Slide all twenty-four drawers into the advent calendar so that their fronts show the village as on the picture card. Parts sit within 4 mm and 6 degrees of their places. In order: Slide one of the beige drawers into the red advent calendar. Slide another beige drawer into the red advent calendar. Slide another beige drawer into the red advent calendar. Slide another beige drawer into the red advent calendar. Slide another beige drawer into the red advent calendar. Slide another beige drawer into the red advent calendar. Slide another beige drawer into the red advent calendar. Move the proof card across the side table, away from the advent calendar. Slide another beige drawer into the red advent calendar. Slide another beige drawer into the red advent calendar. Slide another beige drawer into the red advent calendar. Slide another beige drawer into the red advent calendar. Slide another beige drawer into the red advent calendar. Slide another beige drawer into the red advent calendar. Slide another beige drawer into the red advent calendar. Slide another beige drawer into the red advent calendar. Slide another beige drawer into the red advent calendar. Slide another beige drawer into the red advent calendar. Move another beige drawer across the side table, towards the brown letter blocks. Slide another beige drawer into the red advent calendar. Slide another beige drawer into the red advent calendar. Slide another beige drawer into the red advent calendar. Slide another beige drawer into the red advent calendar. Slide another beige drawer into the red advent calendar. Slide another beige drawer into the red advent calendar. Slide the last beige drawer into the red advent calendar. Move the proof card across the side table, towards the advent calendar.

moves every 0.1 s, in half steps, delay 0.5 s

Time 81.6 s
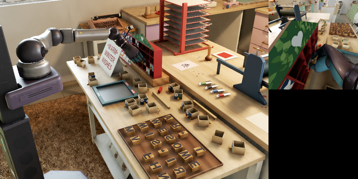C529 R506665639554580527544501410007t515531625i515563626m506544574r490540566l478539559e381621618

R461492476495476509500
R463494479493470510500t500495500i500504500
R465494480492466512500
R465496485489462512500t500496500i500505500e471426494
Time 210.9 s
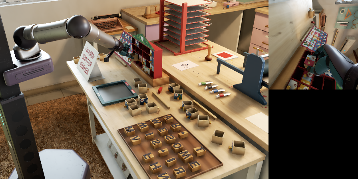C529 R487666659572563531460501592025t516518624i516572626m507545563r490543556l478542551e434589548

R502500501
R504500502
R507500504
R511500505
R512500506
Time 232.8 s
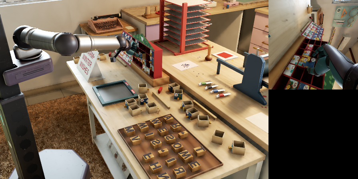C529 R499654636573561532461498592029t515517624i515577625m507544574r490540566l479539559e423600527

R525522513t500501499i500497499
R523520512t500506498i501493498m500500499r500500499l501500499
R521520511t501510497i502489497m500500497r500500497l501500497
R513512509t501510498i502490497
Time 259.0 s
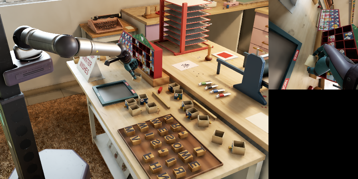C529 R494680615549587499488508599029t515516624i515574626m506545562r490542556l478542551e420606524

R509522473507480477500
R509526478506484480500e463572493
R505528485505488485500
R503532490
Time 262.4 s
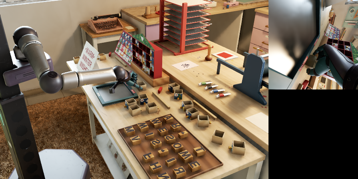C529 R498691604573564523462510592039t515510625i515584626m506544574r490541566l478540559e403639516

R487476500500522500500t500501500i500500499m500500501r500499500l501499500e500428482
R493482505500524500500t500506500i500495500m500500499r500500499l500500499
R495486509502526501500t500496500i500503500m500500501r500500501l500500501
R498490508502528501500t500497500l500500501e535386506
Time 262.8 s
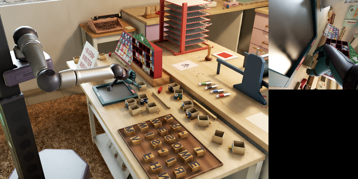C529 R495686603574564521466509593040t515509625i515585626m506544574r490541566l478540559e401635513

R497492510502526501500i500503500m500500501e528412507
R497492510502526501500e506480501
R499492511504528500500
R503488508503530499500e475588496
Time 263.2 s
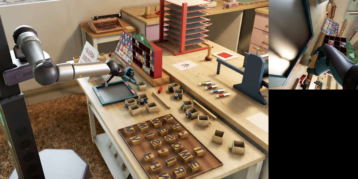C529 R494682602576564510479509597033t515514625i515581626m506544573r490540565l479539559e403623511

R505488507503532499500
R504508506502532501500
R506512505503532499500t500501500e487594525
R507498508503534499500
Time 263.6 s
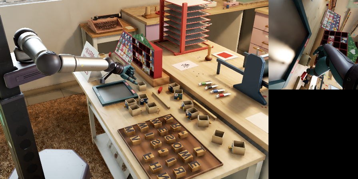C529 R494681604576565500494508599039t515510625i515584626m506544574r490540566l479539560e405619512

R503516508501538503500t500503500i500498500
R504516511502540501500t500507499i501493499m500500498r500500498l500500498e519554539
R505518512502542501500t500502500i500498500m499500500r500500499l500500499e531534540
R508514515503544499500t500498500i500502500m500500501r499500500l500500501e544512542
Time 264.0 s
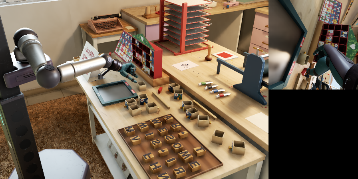C529 R495676604576564487511506599039t515510625i515584626m506544574r490540566l479539560e403633513

R508512515503546499500m500500501r500500501l500500501e552500544
R508512515503546499500e557494547
R509512513503546499500e569462546
R509512513504546497500e577434548
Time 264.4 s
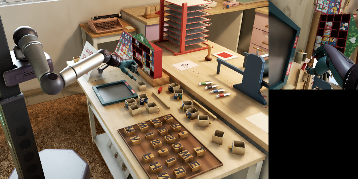C529 R496675605570565472533505594032t515515624i516579625m506544573r490540565l479539559e405643519

R512510513502546496500e577434552
R512510513502546496500e566454560
R509512513501542498500e556470562
R507514513501540498500e551468559
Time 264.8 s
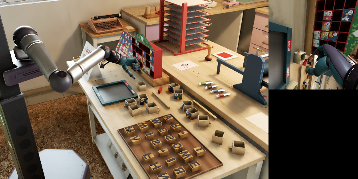C529 R498673607560566455557504582038t515511625i515583625m506544574r490540566l479539560e414642527

R506518510501536498500i500499500e546462555
R507502508501534498500e543450551
R508502506501530498500e537452546
R506508505501526498500e530462542
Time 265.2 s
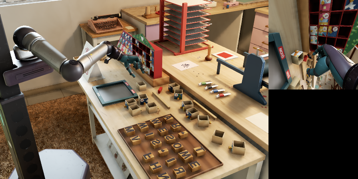C529 R499672608547566442577502564038t515511625i515583625m506544574r490540566l479539560e426633536

R504520505501520498500e524470537
R503530504501516498500e520470531
R499536502e515470523
R499534502e512472515
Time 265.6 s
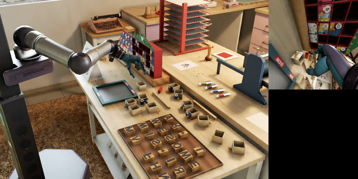C529 R501674609535566434588501548038t515510625i515583625m506544574r490540566l479539560e433628545

R498526499
hold
hold
hold
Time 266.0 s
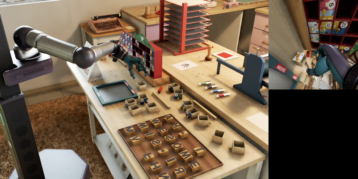C529 R501678610529566431592500538038t515510625i515582625m506544574r490540566l479539560e437624551

hold
R498514499e504480505
R498526499502502501500e508470511
R497536501e512464517
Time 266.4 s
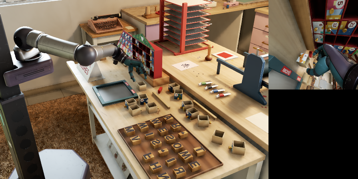C529 R501682610529566431593500538038t515510625i515582625m506544574r490540566l479539560e438623552

R496540500e511464519
R495538502e511470519
R498530499
R497522501e504482509
hold
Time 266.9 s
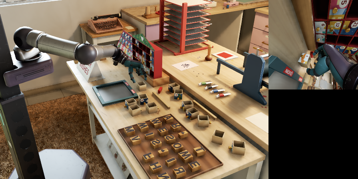C529 R501685610528567431593500537038t515510625i515582626m506544574r490540566l479539560e439620553

hold
hold
hold
hold
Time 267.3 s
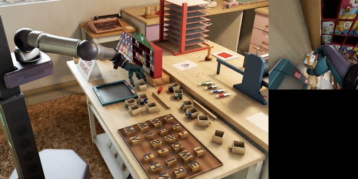C529 R501690610528567431593500537038t515510625i515582626m506544574r490540566l479539560e440618556

Rt500504500i500495500
hold
Rt500504500i500495500
Rt500504500i500495500
Rt500504500i500495500
Rt500504500i500495500
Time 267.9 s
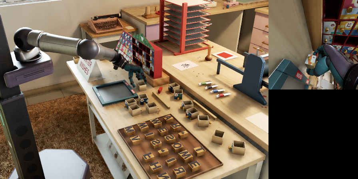C529 R501691610528567431593500537038t515511625i515582626m506544574r490540566l479539560e440618557

Rt500504500i500495500
Rt500501500i500498500
Rt500505499i500494499m500500499r500500499l500500499
Rt500510498i501490498m500500497r500500497l500500497
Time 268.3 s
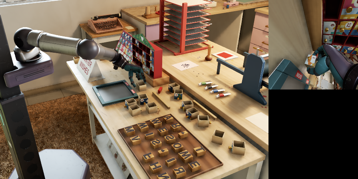C529 R501691610528567431593500537029t515515625i515576626m506544574r490540566l479539560e440618557

Ri501490498l501500497
Rt500511498i501489498m500500497r500500497
Rm500500497r500500497l501501498
Rm500500497l500500498
Rm500500497r500500497l500500498
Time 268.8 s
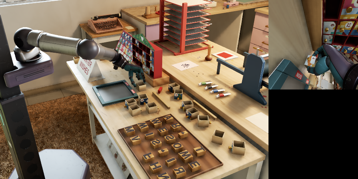C529 R501691610528567431593500537026t515518624i515573626m506544573r490540565l479539559e440618557

Rm500500497r500500497l500500498
R498498499
R498488499m500500497r500501497l500501498e502464501
R498476499500498500500e503442504
R496464503500492500500
R490460506500484500500m500501498r499501499l500501499
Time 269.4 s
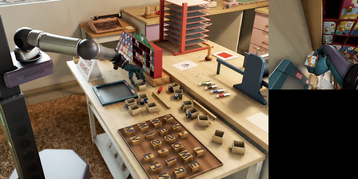C529 R501691610528567431593500537025t515518624i515573625m506544568r490540560l479539555e440618557

R485464512500474500500
R483468516500468500500
R480476521500462500500r500501499l500501499e482458464
R477484522500458500500
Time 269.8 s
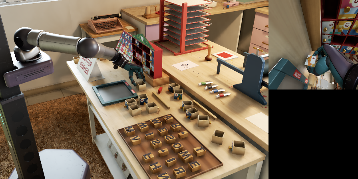C529 R501688610528567431593500538025t515518624i515573625m506544565r491541557l479540552e440612557

R475492523500458500500
R477492522498460499500
R480496521498464499500
R482498518500468500500
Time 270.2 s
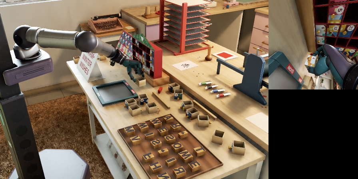C529 R499682612538567436586500551025t515518624i515573625m506545563r490542557l478541552e439605553

R483498516500472500500
R486498515500474500500e484482474
R486498513500476500500
R486500513500476500500
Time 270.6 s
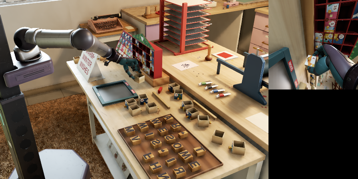C529 R496680617552566447571500570025t515518624i515573625m506545563r490542556l478542551e436601548

R486498513501478498500
R486498513500478500500
R486498515500478500500e479516462
R487498512500478500500e473550443
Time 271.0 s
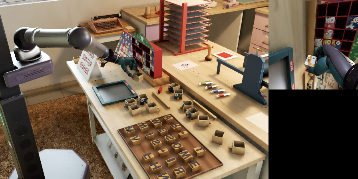C529 R494679620561566456559500581025t515518624i515573625m506545563r490542556l478542551e434600544

R487498512503476499500e472552445
R490494511501476498500e474528458
R487498516501474498500e478512469
R484498519500472500500e480500474
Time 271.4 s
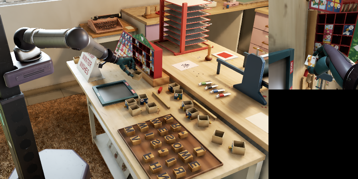C529 R492679623566566464547501588025t515518624i515573625m506545563r490542556l478542551e432600541

R483496520500468500500e481492475
R481496520500464500500e480490474
R480500521501460498500e480490477
R478502525501458498500e483484480
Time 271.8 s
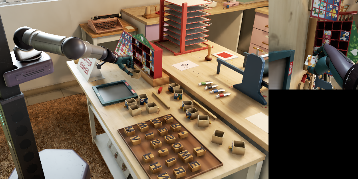C529 R491678625570566474535500594025t515518624i515573625m506545563r490542556l478542551e428610533

R476500526501456498500e488470487
R478504525501454498500e494462495
R480520526500454500500
R485522529500456500500
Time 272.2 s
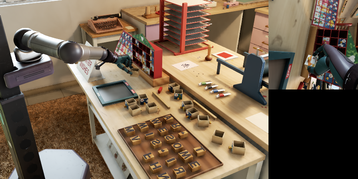C529 R488677629574566487517501599025t515518624i515573625m506545563r490542556l478542551e425611529

R491520531500458500500
R498518530502462501500
R507516530503468499500e524438555
R519516530501474498500e525444562
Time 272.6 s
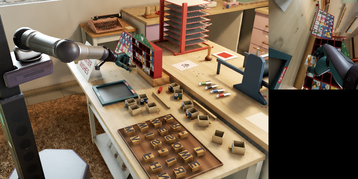C529 R485675634575565507491500600025t515518624i515573625m506545563r490542556l478542551e423605528

R528514528501484498500
R535514524500490500500
R531518518
R528498516
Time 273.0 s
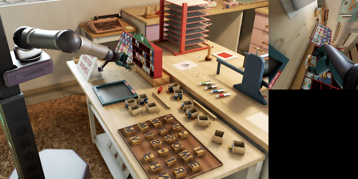C529 R484675640572565525467500594025t515518624i515573625m506545563r490542556l478542551e427595535

hold
R507500504
hold
hold
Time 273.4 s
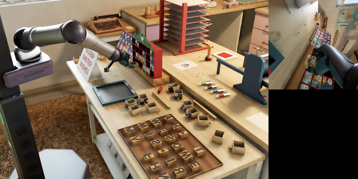C529 R488677645569565532458500591025t515518624i515573625m506545563r490542556l478542551e432591544

hold
R497504501503500495500
R497504501506500492500
R498506499507500490500
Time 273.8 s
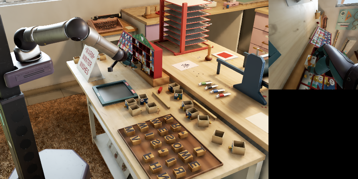C529 R491676647569565532458500591025t515518624i515573625m506545563r490542556l478542551e433590546

R500506500507500490500
R499506502
hold
hold
hold
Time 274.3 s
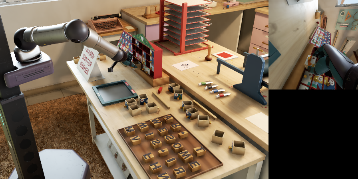C529 R492677647570563533458499591025t515518624i515573625m506545563r490542556l478542551e432595543

R498502499501500498500
R499500502
R504500502
R505500503
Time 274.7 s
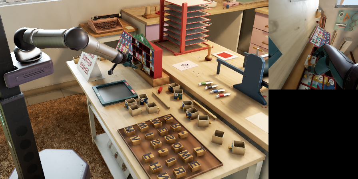C529 R492677647573559535458499591025t515518624i515573625m506545563r490542556l478542551e432599540

R507502504
R509502505
R512502506
R514502507
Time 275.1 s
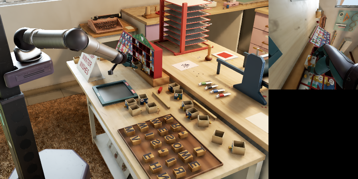C529 R492677647573559535458499591025t515518624i515573625m506545563r490542556l478542551e432600540

R518502509
R520500510
R520500510
R518502509
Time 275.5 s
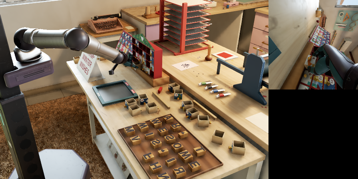C529 R494677648573559535458498591025t515518624i515573625m506545563r490542556l478542551e433599542

R512502506
hold
hold
hold
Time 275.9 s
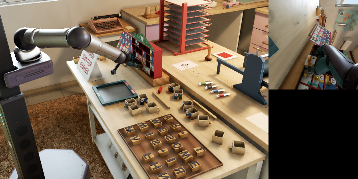C529 R497677649573559535457498590025t515518624i515573625m506545563r490542556l478542551e434598545

hold
hold
R498502499
hold
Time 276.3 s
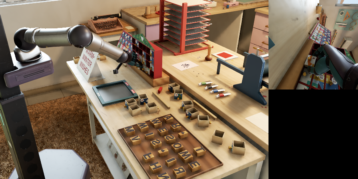C529 R499678650573559535458498591025t515518624i515573625m506545563r490542556l478542551e435598547

hold
R498502499t501505500i501494499
Rt501500500i500499500
Rt500498500i500502500
Rt500496500i500504500
R498502499t500494500i500507500m500499503r500499502l500499501
Rt500496500i500507500m500500506r500497503l501497503
Rt500499500i500504500m500500506r500498506l500498504
Ri500501500m500500506r500499504l501498506
R492502498i500499500m500499505r500500503
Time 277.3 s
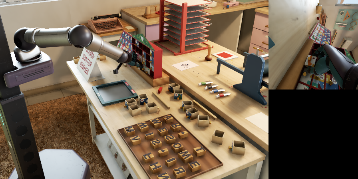C529 R499678650573559535458498591029t515516624i515575626m506545563r490542556l478542551e435598547

R481500493503500495500m500499505r500500502l501500504
R475500487505500491500r500500502l500500502
R472498484505500489500r500500502l500500502
R478498486505500491500r500500502
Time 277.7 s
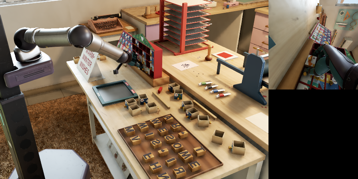C529 R499678650573559535458498591035t515513624i515581626m506544569r490540561l478540555e435598547

Rr500500502
Rr500500502
hold
Rt500503500i500497500
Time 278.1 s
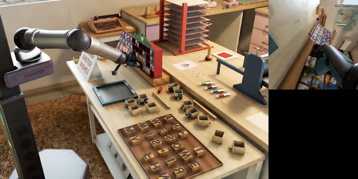C529 R496678648575555536458498591033t515513624i515580626m506543574r490540564l479539559e433603541

R496502500t501507499i501493499m500500498r500501498l500500498
Rt500502500i500498500m500501500r500501500l501500500
Rt501506499i501494499m500500499r500500499l500500499
Rt500499501i500501501m500500501r500500501l500500501
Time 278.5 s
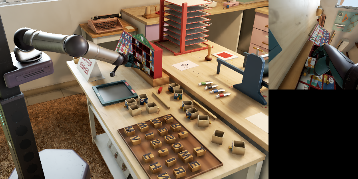C529 R495677648576553537458498591033t515513624i515580626m506543574r490540566l479539560e431606538

Rt500510500i500489500
Rt500510501i500490501r500500501
R499502502t500511500i500489500
Rt500503500i500496499
Rt500503500i500497500
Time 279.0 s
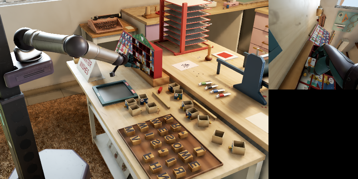C529 R495677648576553537458498591025t516519624i516574625m506544573r490540565l479539559e431606538

Rt500502499i500496499
R498500499t500506498i501492498m500500498r500500498l500500498
Rt500501500i499500500m500500501r499500500l501500500
R502500501i499503501m500500501r500500501
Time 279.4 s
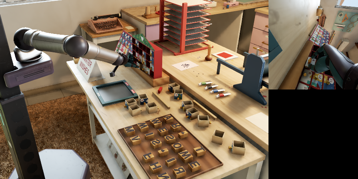C529 R495677648576553537458498591010t516529624i516564626m506543574r490540566l479539560e431607538

R507500504m500500501r500500501l500500501
R512498508
R513498509
R516498508
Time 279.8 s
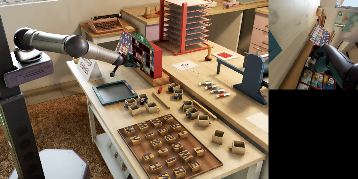C529 R495677648576553537458498591003t516533623i516558624m506543573r490540565l479539559e431606538

R517500506
R514500507
R511500505
R507500504
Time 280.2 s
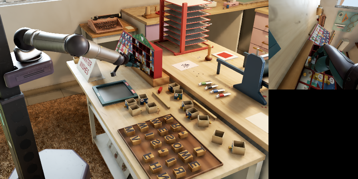C529 R497677649576553537457498590007t515531624i515563626m506543574r490540566l479539560e432606540

hold
hold
R497502501
hold
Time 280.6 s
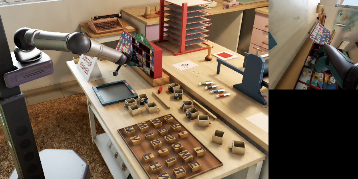C529 R500677650576553537458498591007t515531624i515563626m506543574r490540566l478539560e434604543

hold
hold
R488496494
R476492486t500498500i500502500
R464486473
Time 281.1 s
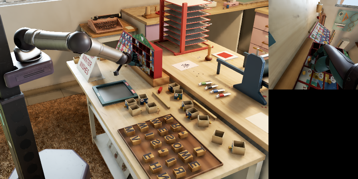C529 R500677650576553537458498591007t515531624i515563626m506544574r490540566l478539560e434604543

R462486460500502500500t500495500i500505500
R468482443
R476480427499504502500t500495500i500505500
R487478410499504502500t500496500i500504500
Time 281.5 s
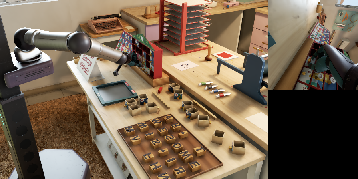C529 R499676649576553537458498591008t515530624i515563626m506544574r490540566l478539560e433604542

R494478396498506504500t500496500i500505500
R502480386498508504500t500496500
R502480382498510504500t500496500i500504500
R505482379497512505500e443424471
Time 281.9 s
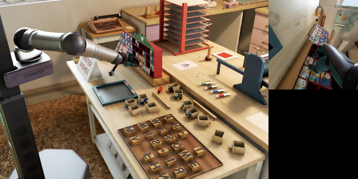C529 R493673641577553536459498591015t515526624i515568626m506544574r490540566l478539560e427601533

R509484381498516508500t500497500i500503500
R508506383495522513500
R509502386495526513500t500497500i500502500
R503504392496530516500t500498500
